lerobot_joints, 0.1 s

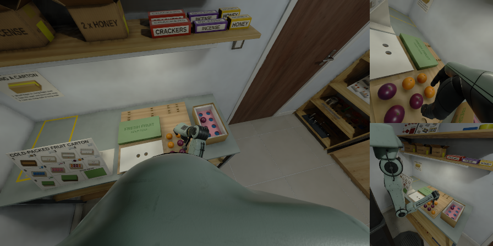R joints 27 -5 122 33 -93 -51, 470 -61 125, 5 2 -100, 84 54 5, 37, tips 20 17 148, 20 95 150, 8 52 89, -13 48 80. Torso joints 703. Base. Head -12 57. Camera 98 -14 890, 53 -11 -84, -20 -98 0
{"j1.pos": 27.3, "j2.pos": -5.3, "j3.pos": 122.0, "j4.pos": 33.4, "j5.pos": -92.9, "j6.pos": -51.2, "grip.pos": 32, "thumb_x.pos": 19.7, "thumb_y.pos": 17.4, "thumb_z.pos": 148.4, "index_x.pos": 19.6, "index_y.pos": 95.0, "index_z.pos": 150.0, "middle_x.pos": 8.0, "middle_y.pos": 52.3, "middle_z.pos": 89.2, "ring_x.pos": -13.3, "ring_y.pos": 48.1, "ring_z.pos": 79.5, "t1.pos": 702.9, "forward.pos": 0.0, "left.pos": 0.0, "turn_left.pos": 0.0, "pan.pos": -11.6, "tilt.pos": 57.3}

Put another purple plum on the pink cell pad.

{"j1.pos": 27.3, "j2.pos": -6.7, "j3.pos": 117.9, "j4.pos": 33.9, "j5.pos": -88.8, "j6.pos": -54.4, "grip.pos": 32, "thumb_x.pos": 19.6, "thumb_y.pos": 17.5, "thumb_z.pos": 148.4, "index_x.pos": 19.7, "index_y.pos": 95.7, "index_z.pos": 150.0, "middle_x.pos": 8.0, "middle_y.pos": 52.2, "middle_z.pos": 88.7, "ring_x.pos": -13.3, "ring_y.pos": 48.1, "ring_z.pos": 79.6, "t1.pos": 703.0, "forward.pos": 0.0, "left.pos": 0.0, "turn_left.pos": 0.0, "pan.pos": -11.7, "tilt.pos": 57.2}
